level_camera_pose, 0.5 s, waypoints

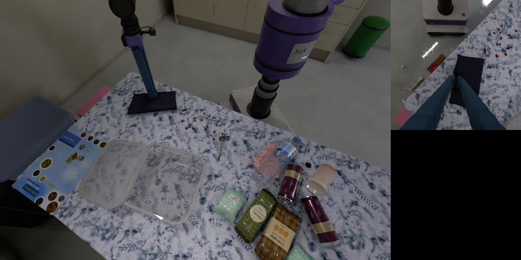R -263 690 677, 0 100 -8, 13 -8 -99, 1. Camera 720, -4 85 53, 100 5 0
R434673419500600492513492401001

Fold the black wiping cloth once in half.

R433667419500600493517493402005
